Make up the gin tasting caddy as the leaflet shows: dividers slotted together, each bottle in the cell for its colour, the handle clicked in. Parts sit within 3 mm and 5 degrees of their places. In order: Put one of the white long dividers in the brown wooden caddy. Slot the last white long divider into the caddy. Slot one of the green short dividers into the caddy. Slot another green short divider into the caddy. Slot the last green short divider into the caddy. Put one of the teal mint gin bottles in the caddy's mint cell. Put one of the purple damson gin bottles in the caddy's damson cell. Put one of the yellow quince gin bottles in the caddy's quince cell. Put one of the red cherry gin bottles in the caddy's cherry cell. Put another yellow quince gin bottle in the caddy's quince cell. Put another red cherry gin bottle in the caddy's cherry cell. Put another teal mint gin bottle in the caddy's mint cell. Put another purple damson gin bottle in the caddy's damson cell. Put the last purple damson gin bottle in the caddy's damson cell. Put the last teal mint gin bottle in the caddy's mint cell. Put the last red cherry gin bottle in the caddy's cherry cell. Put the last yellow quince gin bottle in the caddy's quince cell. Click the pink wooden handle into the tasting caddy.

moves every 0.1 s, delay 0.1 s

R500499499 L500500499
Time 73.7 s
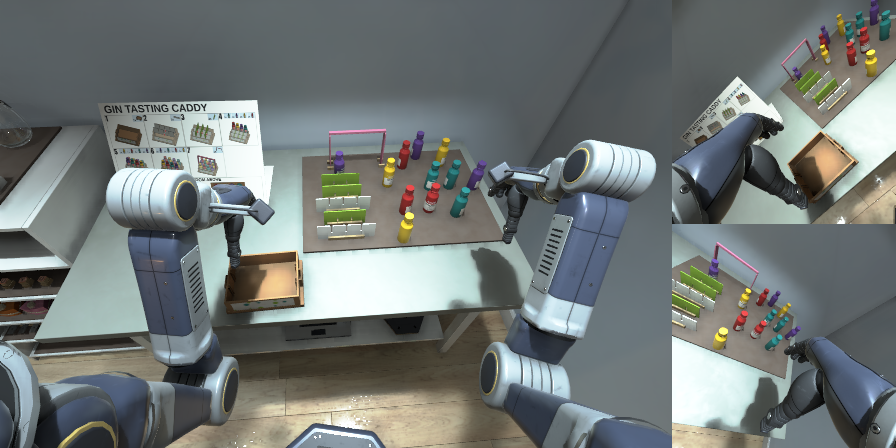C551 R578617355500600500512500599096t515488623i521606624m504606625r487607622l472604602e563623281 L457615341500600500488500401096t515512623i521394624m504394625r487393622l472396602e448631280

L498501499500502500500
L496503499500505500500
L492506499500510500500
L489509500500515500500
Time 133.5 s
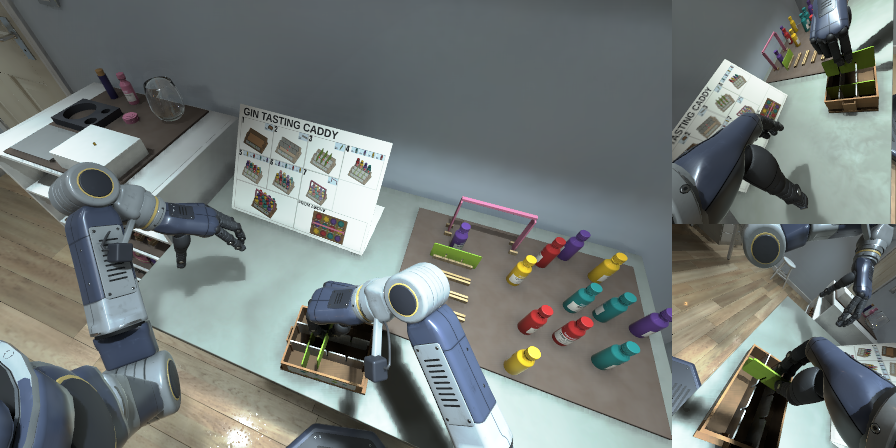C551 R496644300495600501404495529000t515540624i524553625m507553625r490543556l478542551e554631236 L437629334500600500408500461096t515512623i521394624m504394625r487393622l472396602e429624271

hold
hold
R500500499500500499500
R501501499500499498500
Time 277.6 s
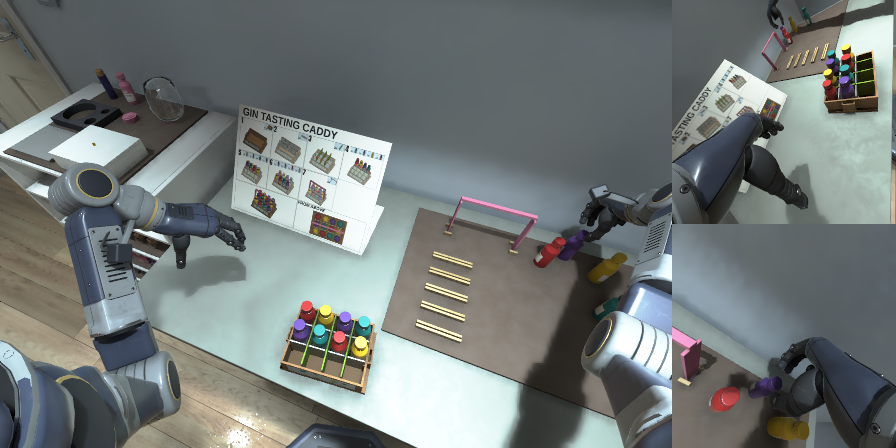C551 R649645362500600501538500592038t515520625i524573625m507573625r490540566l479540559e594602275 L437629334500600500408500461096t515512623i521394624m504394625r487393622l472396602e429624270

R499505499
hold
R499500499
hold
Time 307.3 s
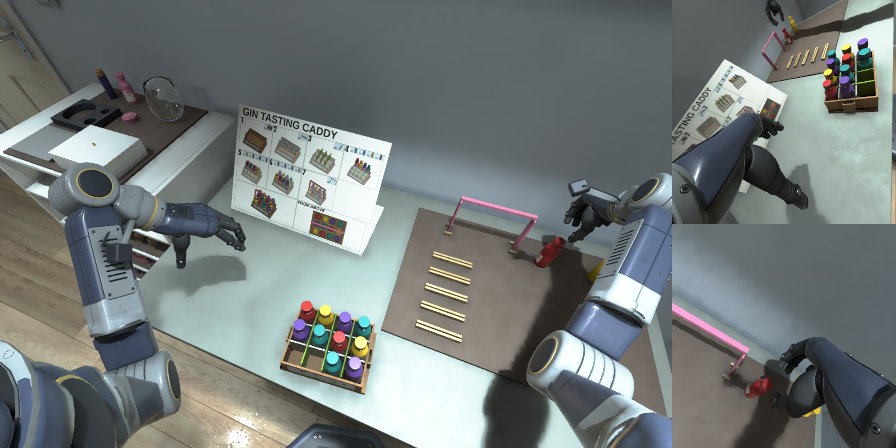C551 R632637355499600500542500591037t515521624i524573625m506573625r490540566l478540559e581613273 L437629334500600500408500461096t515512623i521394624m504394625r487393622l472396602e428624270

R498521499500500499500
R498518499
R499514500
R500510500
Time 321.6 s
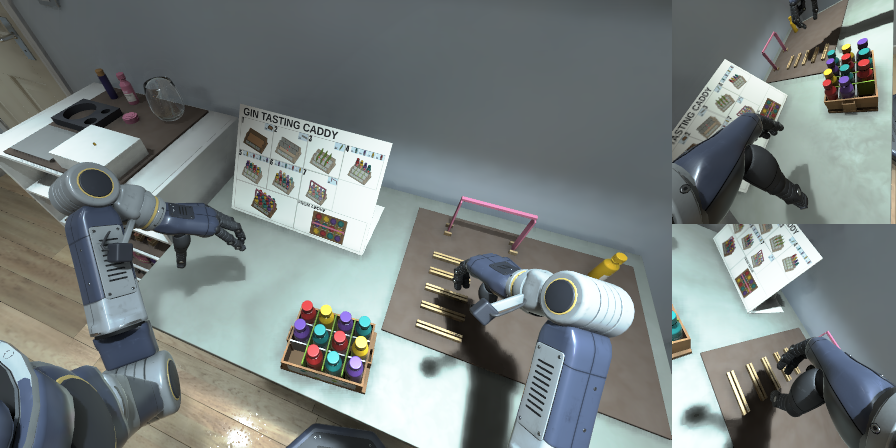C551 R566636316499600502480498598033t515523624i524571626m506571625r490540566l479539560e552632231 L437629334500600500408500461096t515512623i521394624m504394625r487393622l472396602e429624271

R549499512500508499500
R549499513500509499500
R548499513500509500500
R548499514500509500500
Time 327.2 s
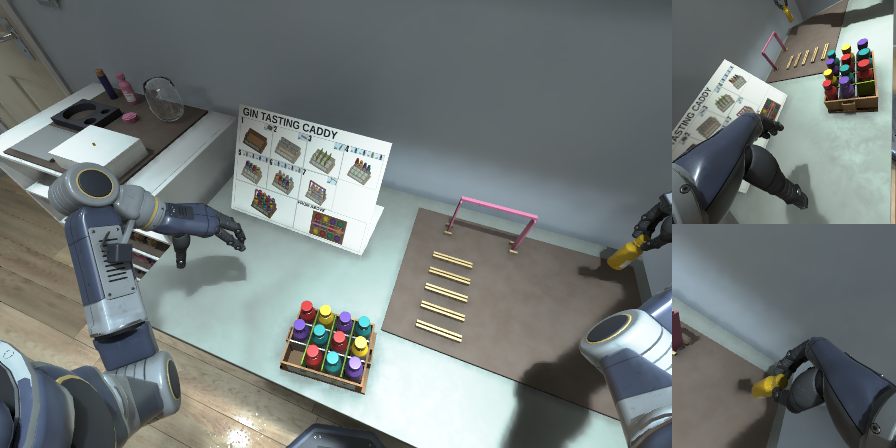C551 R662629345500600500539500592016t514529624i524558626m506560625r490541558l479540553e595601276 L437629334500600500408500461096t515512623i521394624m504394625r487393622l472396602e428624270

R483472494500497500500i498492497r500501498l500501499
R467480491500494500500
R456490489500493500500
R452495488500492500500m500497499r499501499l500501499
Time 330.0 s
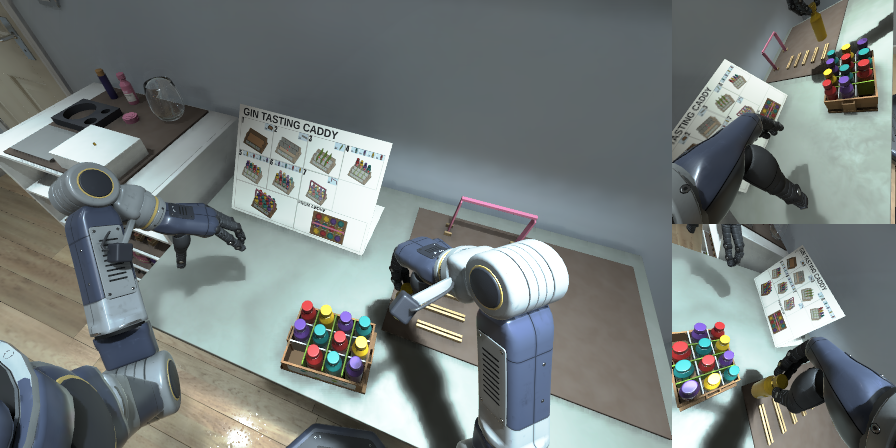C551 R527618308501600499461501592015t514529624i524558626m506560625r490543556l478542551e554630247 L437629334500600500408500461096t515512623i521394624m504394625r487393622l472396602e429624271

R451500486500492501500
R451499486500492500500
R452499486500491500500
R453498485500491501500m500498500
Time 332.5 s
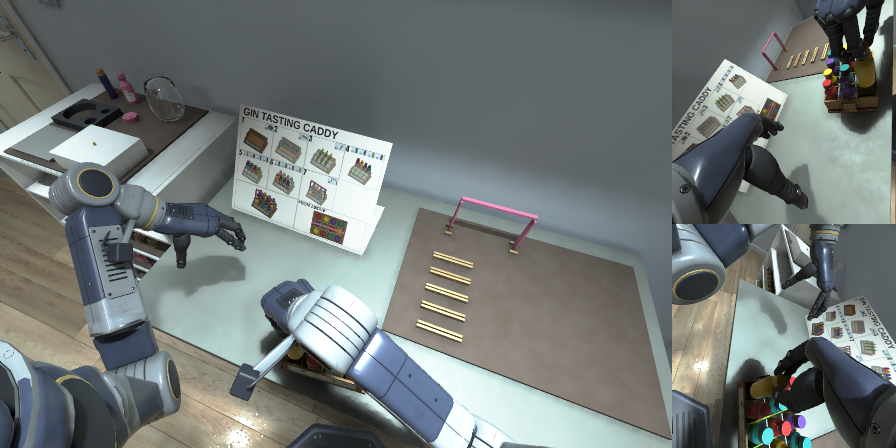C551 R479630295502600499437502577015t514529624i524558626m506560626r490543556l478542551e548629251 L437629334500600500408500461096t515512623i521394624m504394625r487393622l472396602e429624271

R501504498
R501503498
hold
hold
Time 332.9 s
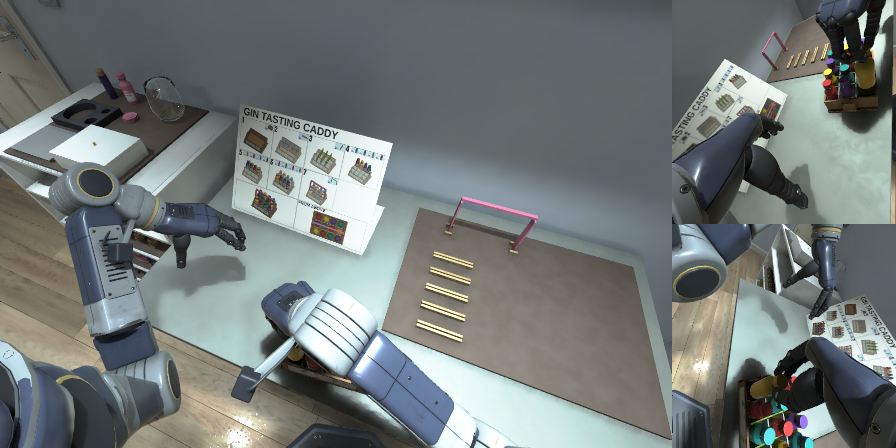C551 R479631295502600499437502577015t514529624i524558626m506560626r490543556l478542551e548630249 L437629334500600500408500461096t515512623i521394624m504394625r487393622l472396602e429624271

R500501499
R499501499501500500500
R499502499502500500500
R500503499503500500500
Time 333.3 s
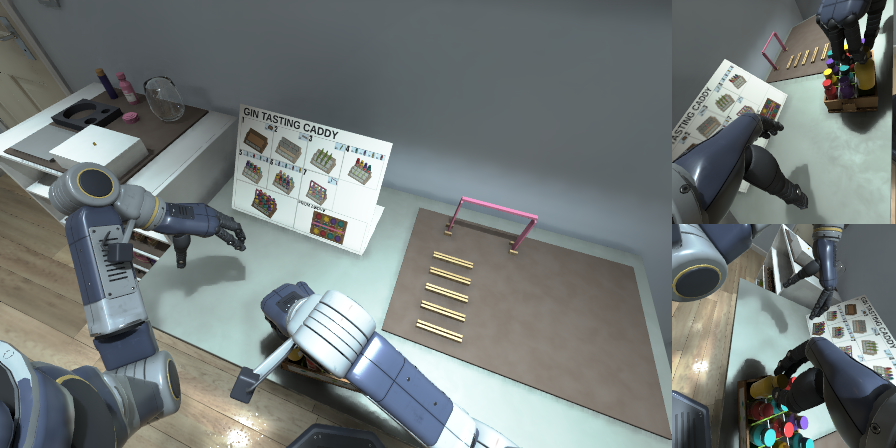C551 R479632295502600500437501577015t514529624i524558626m506560626r490543556l478542551e548630249 L437629334500600500408500461096t515512623i521394624m504394625r487393622l472396602e429624271

R501505499
R501507500
R501511500
R501515499
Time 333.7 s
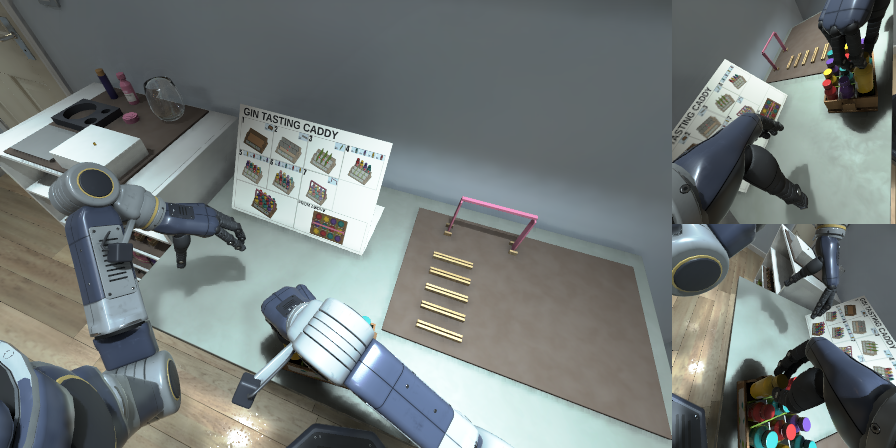C551 R479635296502600502437500577015t514529624i524558626m506560626r490543556l478542551e550630247 L437629334500600500408500461096t515512623i521394624m504394625r487393622l472396602e429624271

R500516498
R501517498
R501516499
R501515499
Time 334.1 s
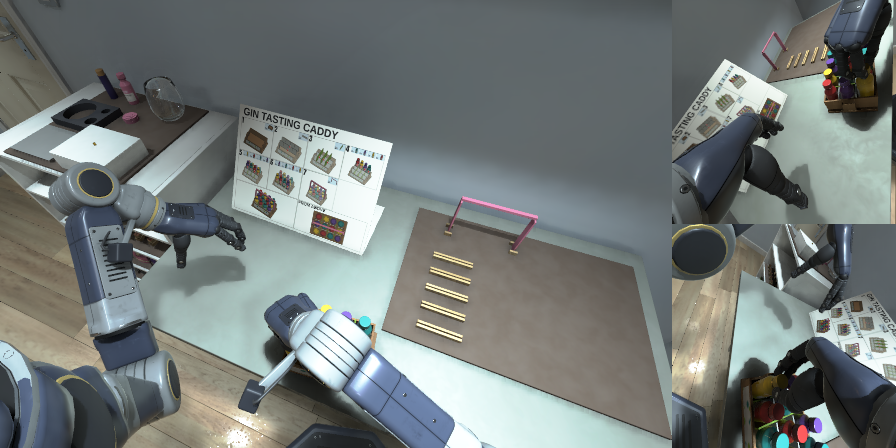C551 R479642296502600501437500577015t514529624i524558626m506560626r490543556l478542551e552631242 L437629334500600500408500461096t515512623i521394624m504394625r487393622l472396602e429624271

R501512499
R501507499
R501504498
R501503498
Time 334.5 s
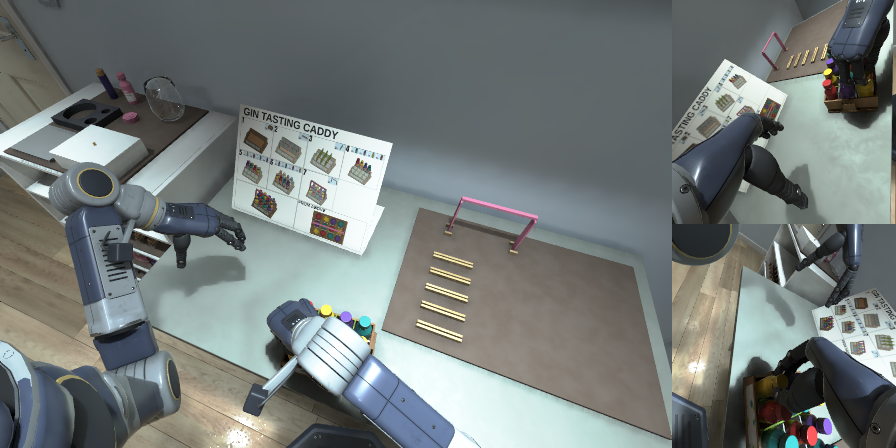C551 R479647296502600502437500578015t514529624i524558626m506560626r490543556l478542551e554631238 L437629334500600500408500461096t515512623i521394624m504394625r487393622l472396602e429624271

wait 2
R501501499t501505499i499496498m500499499
Rt501500500i500500501m500499500
Rt500498500i500502500m500502500
Rt500497500i500503500m500503500
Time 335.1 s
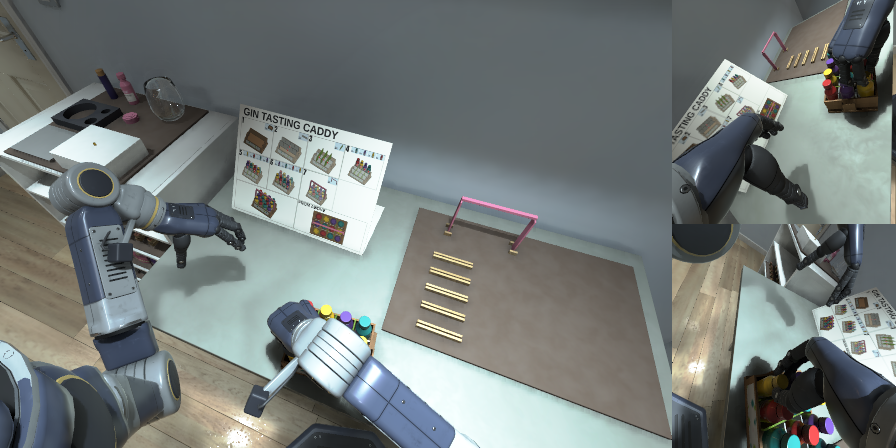C551 R479648296502600502437500577017t514528625i524558626m506560626r490543556l478542551e554631238 L437629334500600500408500461096t515512623i521394624m504394625r487393622l472396602e429624271

Rt500497500i500504499m500505500
Rt500494500i500511500m500509500r500499502l500499501
Rt501496500i500510500r500500504l501497503
Rt501500500i500507500m500505500r500499503l500499504
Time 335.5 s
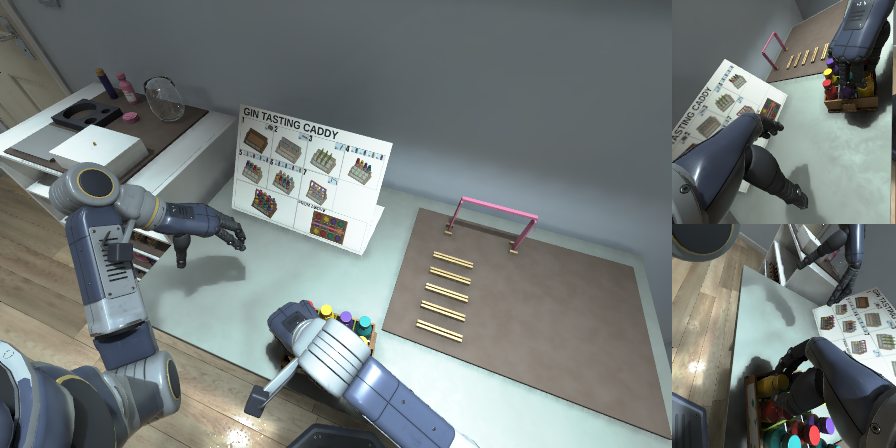C551 R479648295502600502437500577029t514523625i524566626m506567626r490542557l478541551e554631237 L437629334500600500408500461096t515512623i521394624m504394625r487393622l472396602e429624271

Rr500498506l500499503
Rr500498505l500501504
Ri500499500r500500504l501499505
Rr500500502
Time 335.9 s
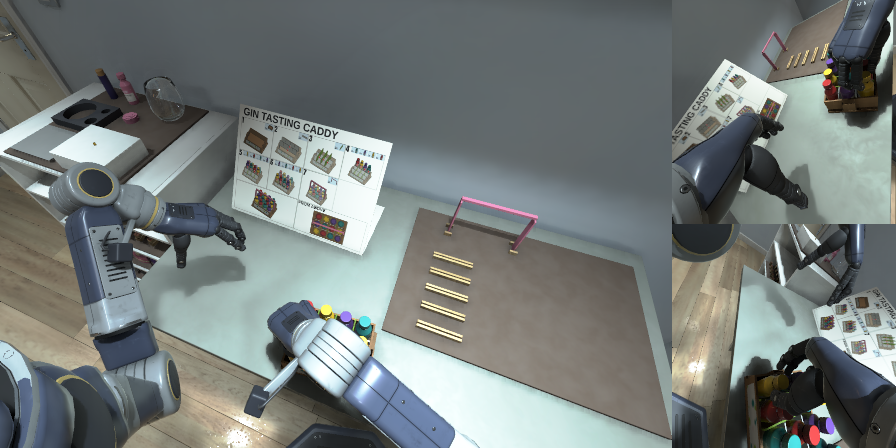C551 R479648295502600502437500577031t515524625i524570626m506570626r490540563l478540556e554631238 L437629334500600500408500461096t515512623i521394624m504394625r487393622l472396602e429624271

Rr500500502
hold
hold
R500494499
R500487499
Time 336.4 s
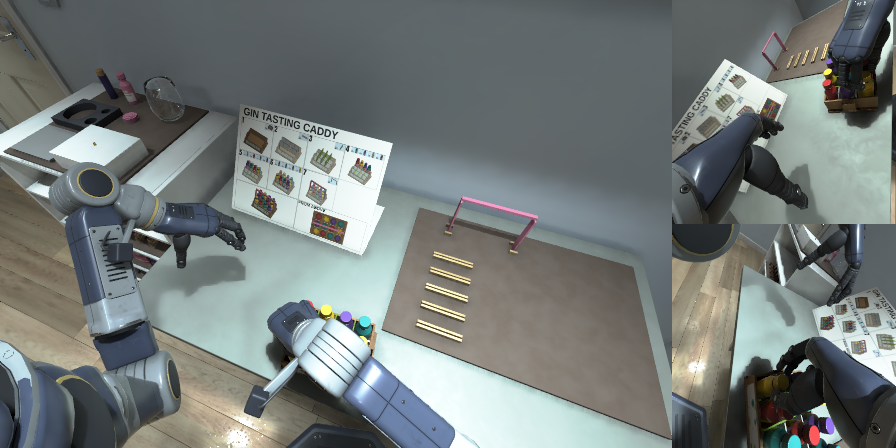C551 R479648295502600502437500578031t515524625i524569626m506570626r490541566l479539559e554631237 L437629334500600500408500461096t515512623i521394624m504394625r487393622l472396602e429624271

R501478499
R502473500
R506471503500501500500
R512473507500503500500
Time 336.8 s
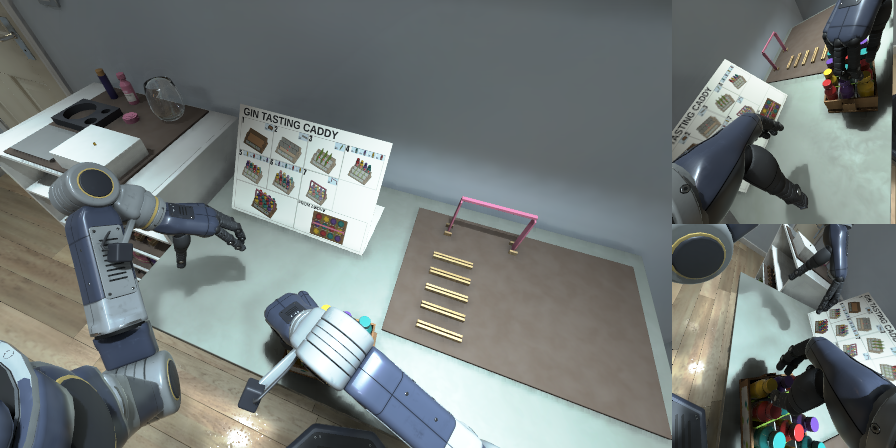C551 R479638296502600502437500578031t515524625i524569626m506570626r490541566l479539559e552631243 L437629334500600500408500461096t515512623i521394624m504394625r487393622l472396602e429624271

R526482515500507501500
R539492523500511501500i500501500
R545496526500512500500
R545497527500512500500
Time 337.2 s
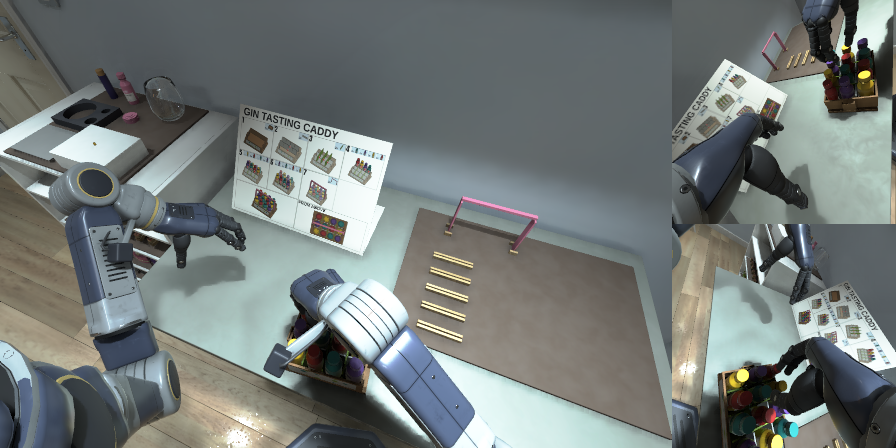C551 R492631304501600502447499585031t515524625i524569626m506570626r490541566l479539559e552631245 L437629334500600500408500461096t515512623i521394624m504394625r487393622l472396602e429624271

R544497527500512500500
R543498527500512500500
R544498526500512500500
R545499526500512500500
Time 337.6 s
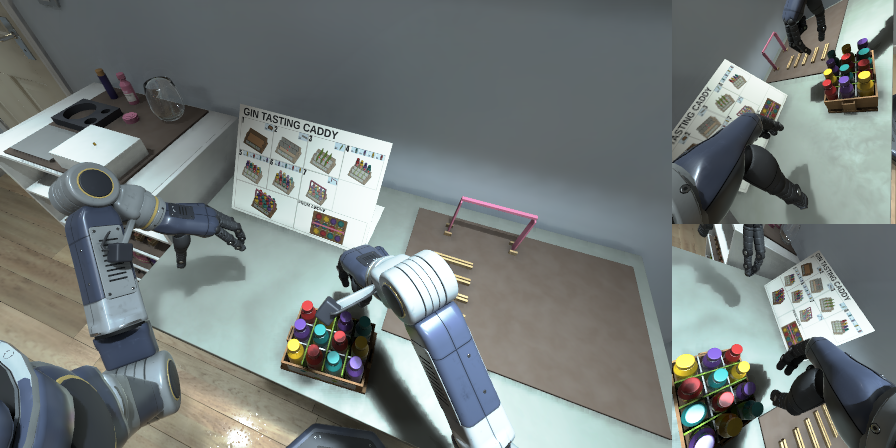C551 R511631316500600501463499593031t515524625i524570626m506570626r490541566l479539559e553631244 L437629334500600500408500461096t515512623i521394624m504394625r487393622l472396602e429624271

R544499525500512500500
R543498524500512500500t500499500
R544498525501512499500
R545499526501512499500
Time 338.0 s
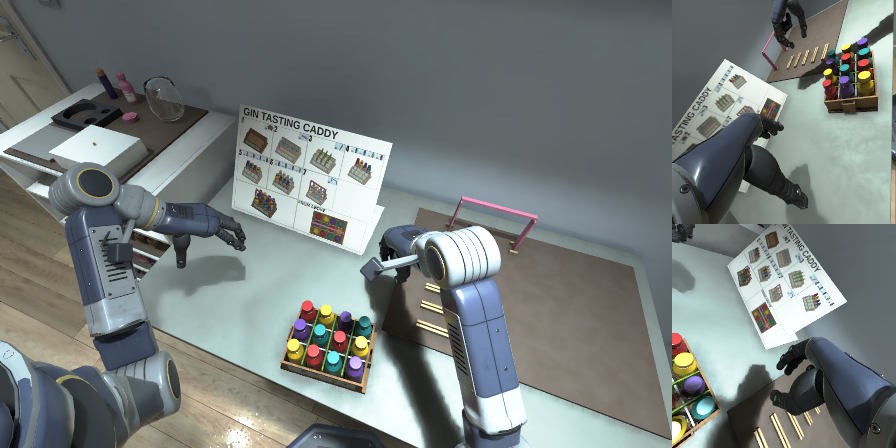C551 R530630328500600500480500598031t515524625i524570626m506570626r490541566l479539559e554630247 L437629334500600500408500461096t515512623i521394624m504394625r487393622l472396602e429624271

R545498526500513500500
R545498525500512500500i500501500m500501500
R545498526501512500500
R545498527501512500500
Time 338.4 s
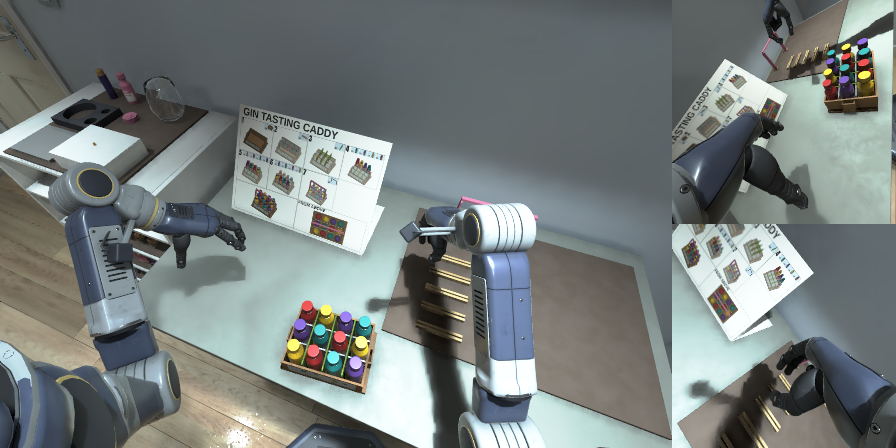C551 R549630339500600500499500600032t515523625i524570626m506570626r490541566l479539559e555629254 L437629334500600500408500461096t515512623i521394624m504394625r487393622l472396602e429624270

R546499527500512500500
R546500527500512500500t500499500
R546500526501512500500
R546499526501512500500
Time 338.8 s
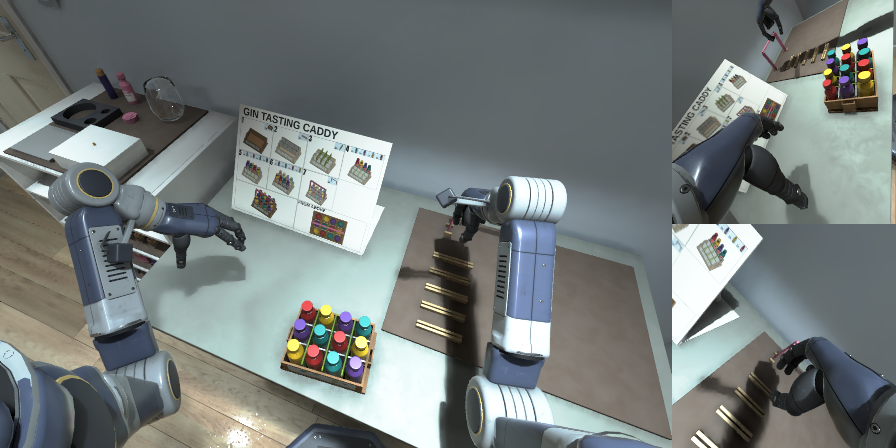C551 R569630352500600500517500599033t515523625i524571626m506571626r490541566l479539559e559625263 L437629334500600500408500461096t515512623i521394624m504394625r487393622l472396602e429624270

R545497526501513500500
R542497527501512500500
R536499526500508499500
R529501523
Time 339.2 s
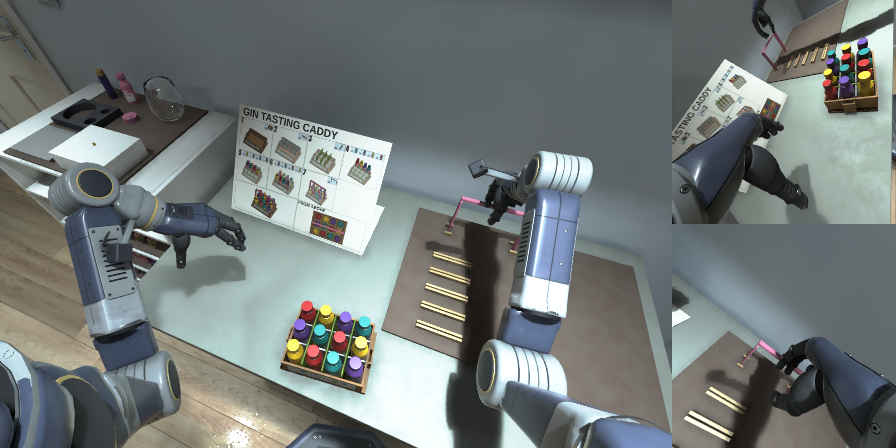C551 R588629364499600500534500594034t515522625i524571626m506571626r490541566l479539559e564619273 L437629334500600500408500461096t515512623i521394624m504394625r487393622l472396602e429624270

R524503522501501499500
R520504520501501500500
R513506513501501500500
R505509505
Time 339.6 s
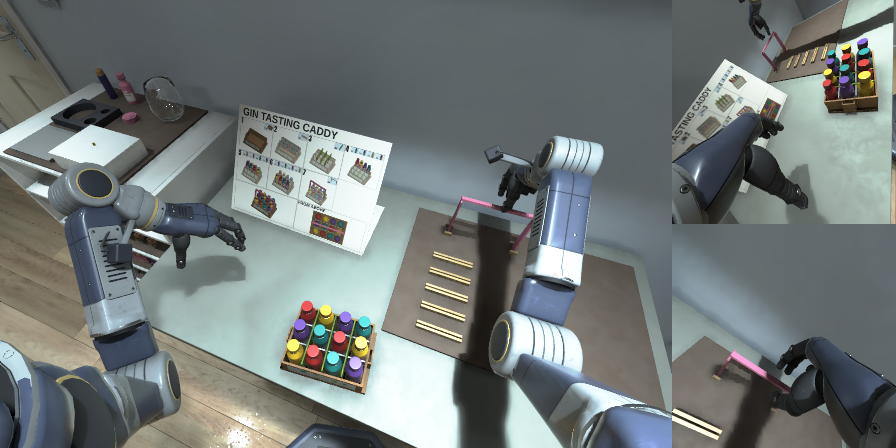C551 R598631373499600500536501593034t515522625i524571626m506571626r490541566l479539559e568612281 L437629334500600500408500461096t515512623i521394624m504394625r487393622l472396602e429624270

R500509500
R500506499
hold
R500500499
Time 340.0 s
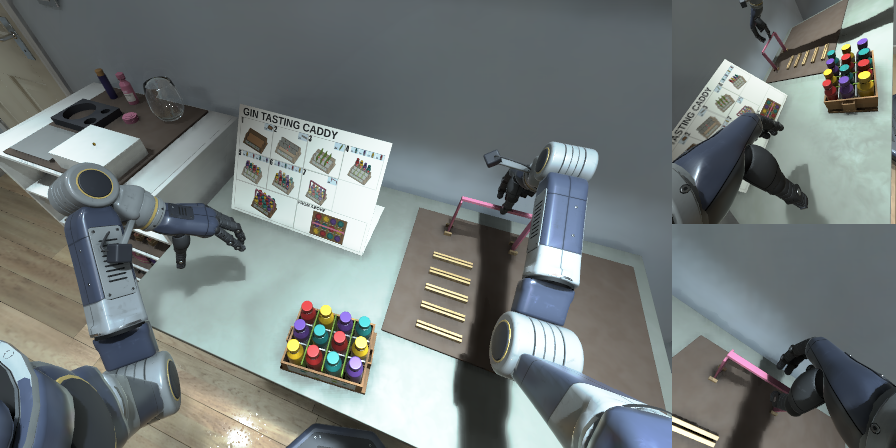C551 R599634374500600500536500593034t515522625i524571626m506571626r490541566l479539559e569612281 L437629334500600500408500461096t515512623i521394624m504394625r487393622l472396602e429624270

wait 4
R499499499
hold
hold
hold
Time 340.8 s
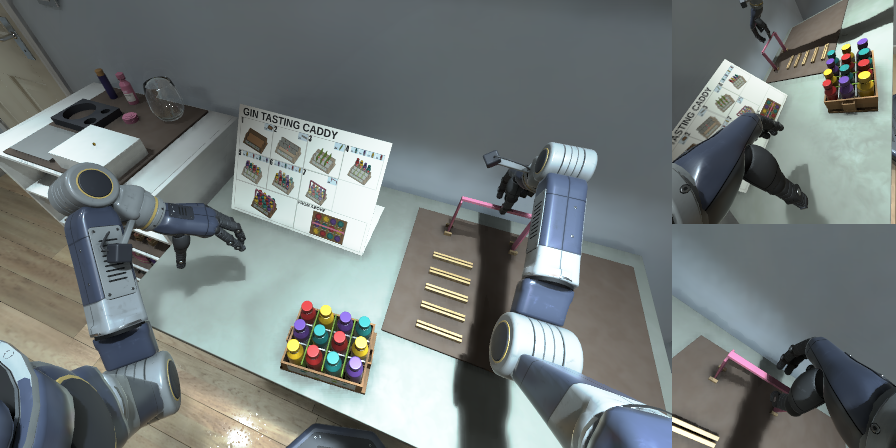C551 R599634374500600500536500593034t515522625i524571626m506571626r490541566l479539559e568612281 L437629334500600500408500461096t515512623i521394624m504394625r487393622l472396602e429624270

R499502499t500501500i500499500m500499500
R498506499i499498500
R498509500t501506499i499496499m500497499
R499510500500501500500t500503500i500497500m500497500
R499508500t501505499i500497499m500497499
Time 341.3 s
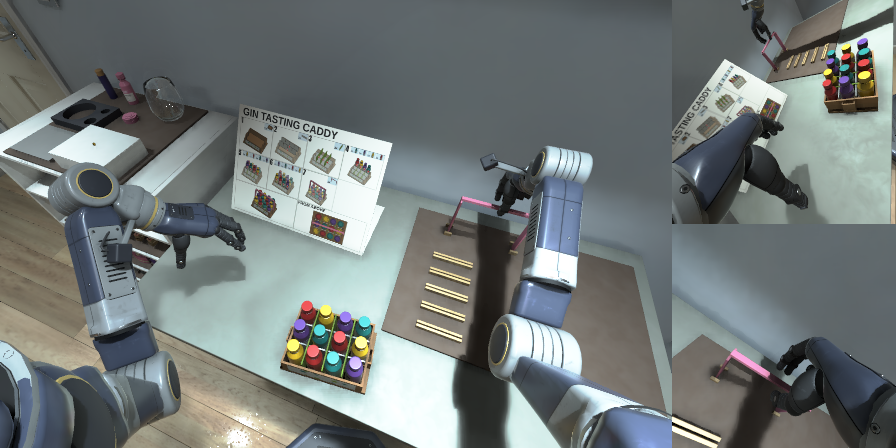C551 R598637374500600500536500593031t515524624i523569626m506570626r490541566l479539559e568613280 L437629334500600500408500461096t515512623i521394624m504394625r487393622l472396602e429624270

R499505500t500499500i500501500m501500500
Rt500499500i500501500m501500500
Rt500499500i500501500
hold
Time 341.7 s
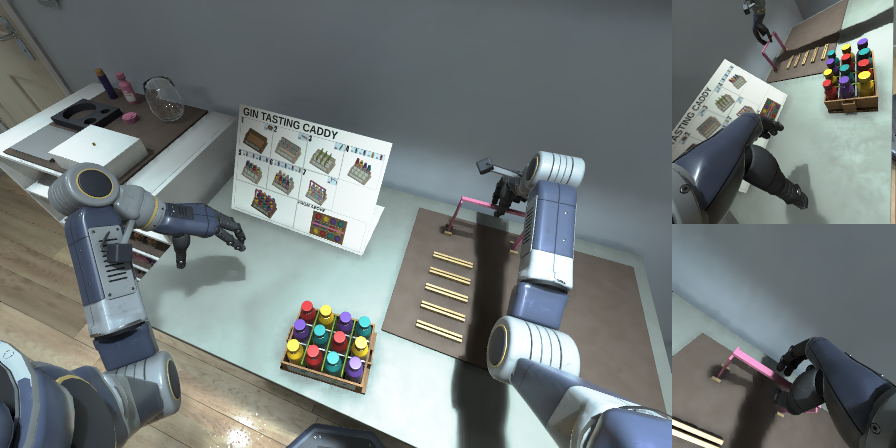C551 R598639375500600500537500593027t515526624i524568625m507568625r490541566l479539559e568613280 L437629334500600500408500461096t515512623i521394624m504394625r487393622l472396602e429624270

hold
Rt500504500i500496500m499495500
hold
Rm500495500
Rt500503500i500496500m500495500
Rt500503500i500496500m500495500
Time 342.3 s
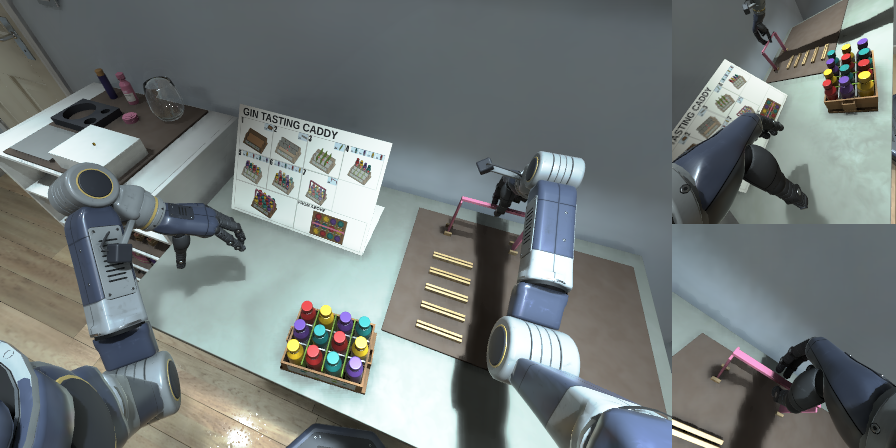C551 R598639375500600500537500593019t515530624i524564625m506563625r490541566l479539559e568613280 L437629334500600500408500461096t515512623i521394624m504394625r487393622l472396602e429624270

Ri500496500m500495500
Rt500503500i500496500m500495500
Rt500503500i500496500m500495500
Rt500503500i500496500m500495500
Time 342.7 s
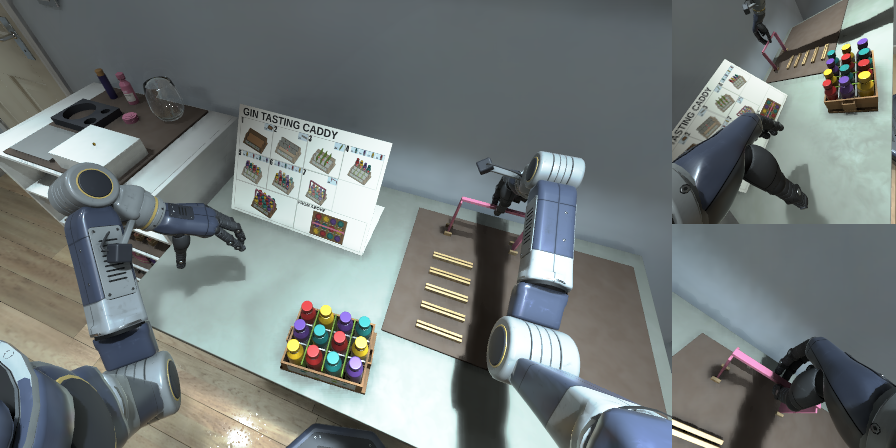C551 R598639375500600500537500593011t515533624i524560625m506557626r490541566l479539559e568613280 L437629334500600500408500461096t515512623i521394624m504394625r487393622l472396602e429624270

Rt500499500i500495500m500500499
Ri500495500m500500499
Ri500495500
Rt500506499i500500499m500497499
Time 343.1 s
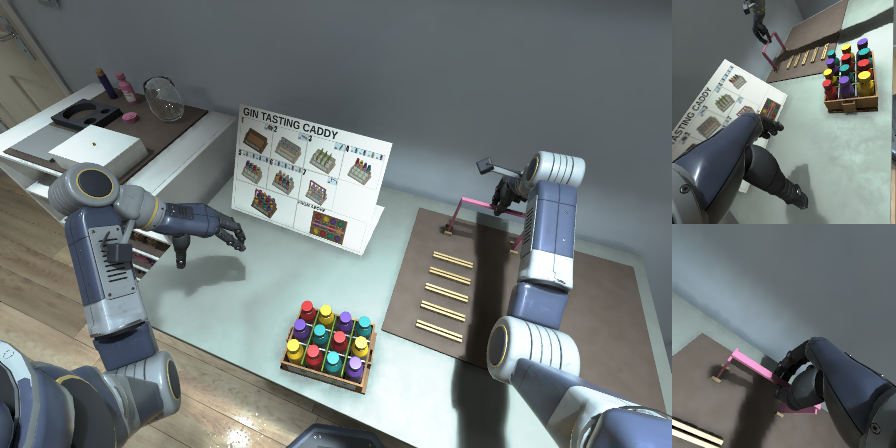C551 R598639375500600500537500593009t515532624i524555626m506556625r490541566l479539559e568613280 L437629334500600500408500461096t515512623i521394624m504394625r487393622l472396602e429624270

Rt501511498i499499499m500495499r500500498l500500498
Rt501514496i499498498m500494498r500500497
R500498499t501516495i498493497m499492497l501500497
R500495498t502519493i498490496m499489495r500500497
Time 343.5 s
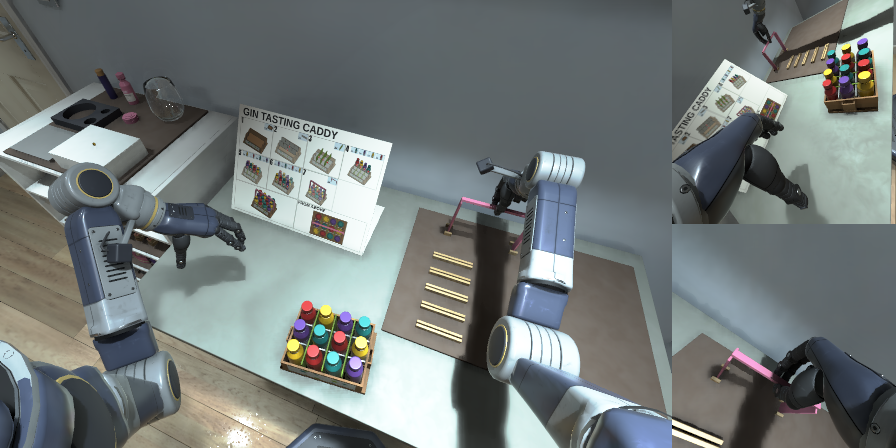C551 R598639375500600500537500593006t515534624i524555625m507555626r490541564l479539558e568613280 L437629334500600500408500461096t515512623i521394624m504394625r487393622l472396602e429624270

R500489499r500500497l501501497
R500484499t502519493m499489494
R499482499r500500497l500500498
R498481498l500500498
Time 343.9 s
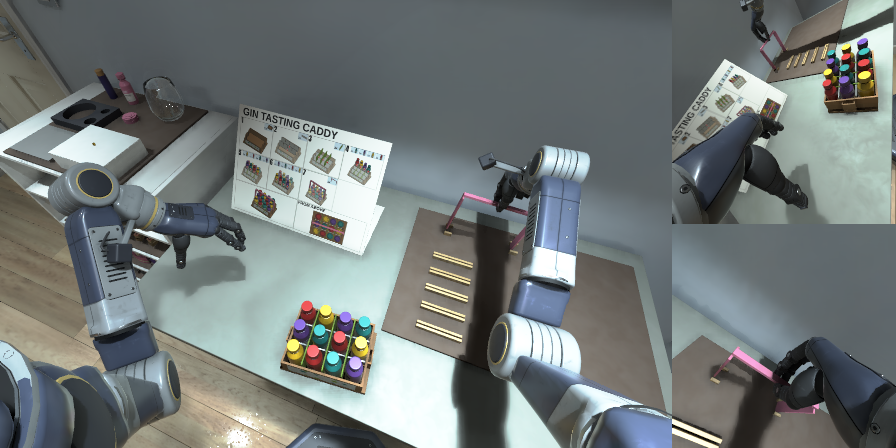C551 R598635375500600500537500593005t516535624i524554625m507554626r490541561l479540555e568612280 L437629334500600500408500461096t515512623i521394624m504394625r487393622l472396602e429624270

R494480496
R486478491r500501498l500501498
R477475486
R471475482
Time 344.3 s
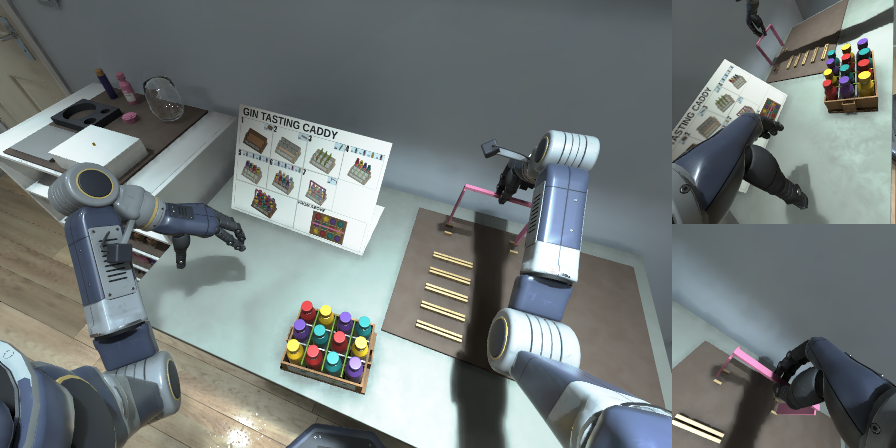C551 R595627373500600501537499593005t516535624i524554625m507554625r490541558l479540553e567611282 L437629334500600500408500461096t515512623i521394624m504394625r487393622l472396602e429624270

R467476479r500501498l500501499
R466477478
R465481477
R464487476499499500500
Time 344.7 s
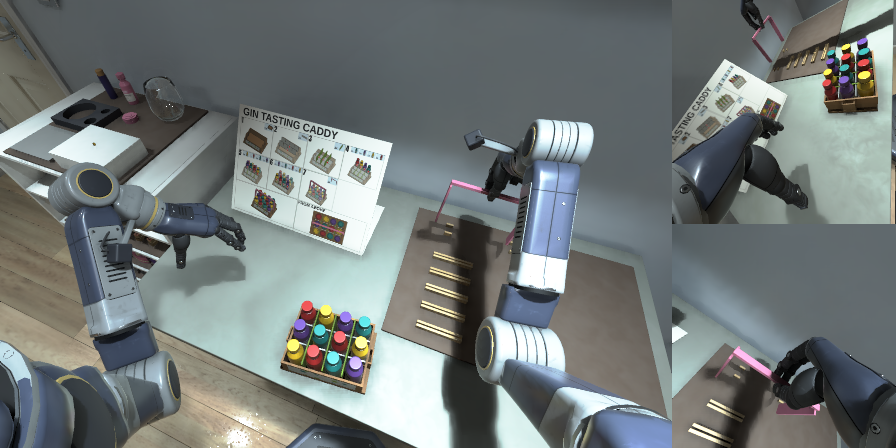C551 R581616365500600501537499593005t516535624i524554625m507554625r490542556l478541551e563614280 L437629334500600500408500461096t515512623i521394624m504394625r487393622l472396602e429624270

R463493474
R463497472499498500500
R462498471
R461498471499498501500
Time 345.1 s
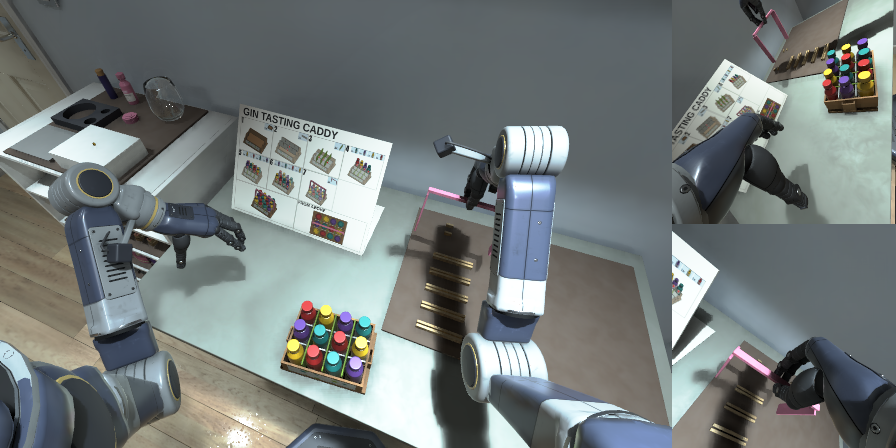C551 R565612354500600501536499593005t516535624i524554625m507554625r490542556l478541551e557618276 L437629334500600500408500461096t515512623i521394624m504394625r487393622l472396602e429624270

R461498471
R461498471499499500500
R462498471499498500500
R463498471
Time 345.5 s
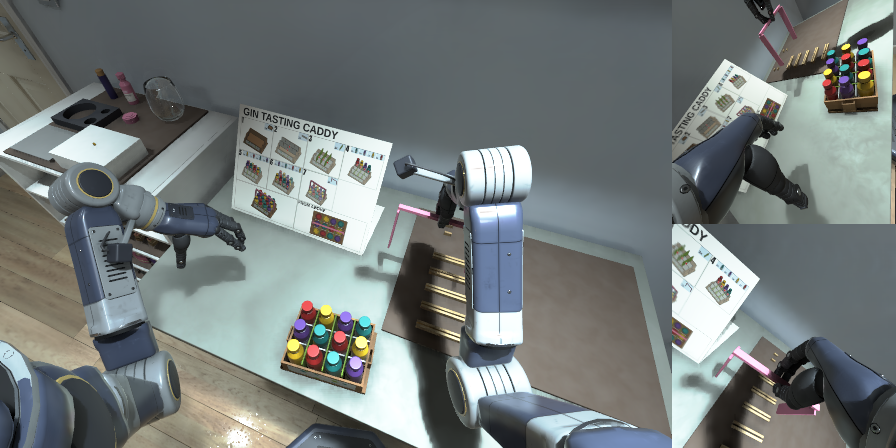C551 R548612342500600500534500594005t516535624i524554625m507554625r490542556l478541551e552621271 L437629334500600500408500461096t515512623i521394624m504394625r487393622l472396602e429624270

R466499473
R469500476499499500500
R472499479499498501500e480502492
R472498479e464502485
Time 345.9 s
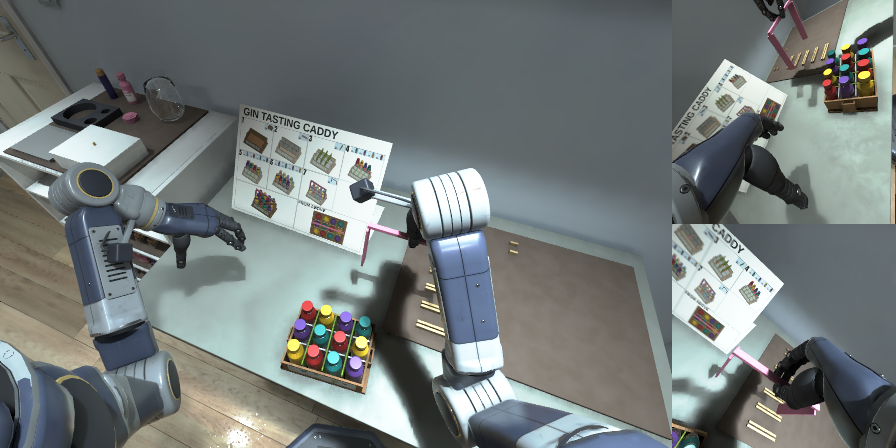C551 R533611330500600500532500595005t516535624i524554625m507554625r490542556l478541551e548623267 L437629334500600500408500461096t515512623i521394624m504394625r487393622l472396602e429624270

R472498476499499500500e457501478
R470498474e459500475
R466498472499498500500e462498473
R464499471e466497471
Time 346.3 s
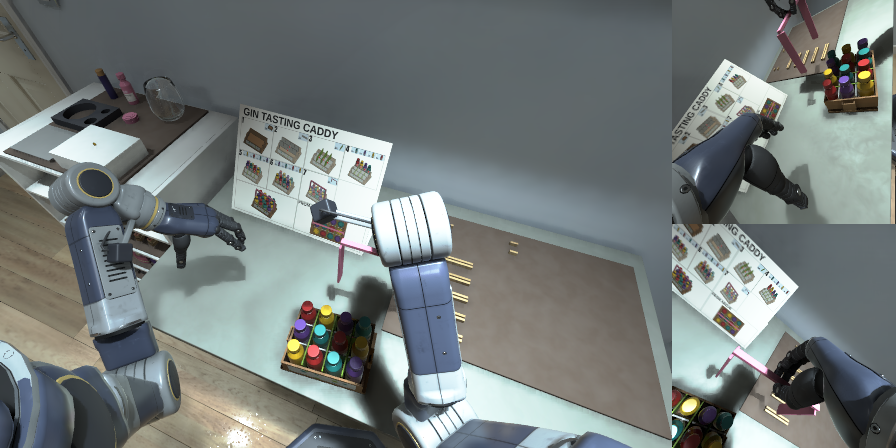C551 R520611320499600499531501595005t516535624i524554625m507554625r490542556l478541551e531624258 L437629334500600500408500461096t515512623i521394624m504394625r487393622l472396602e429624270

R464499471500498500500e472496471
R464500471e478496472
R465502472499498500500e483496474
R471505476e490498477
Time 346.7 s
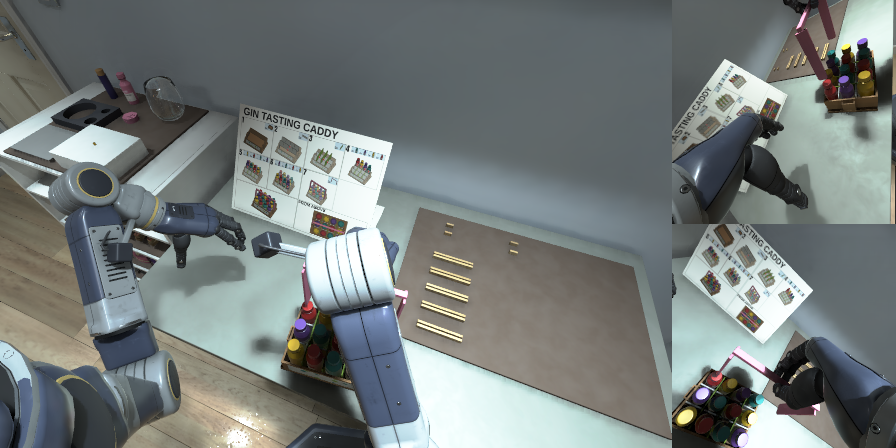C551 R505610308499600499528501596005t516535624i524554625m507554625r490542556l478541551e519622245 L437629334500600500408500461096t515512623i521394624m504394625r487393622l472396602e429624271

R484511485e498501480
R495515494e505504485
R500515499e509505491
R500512499e508505496
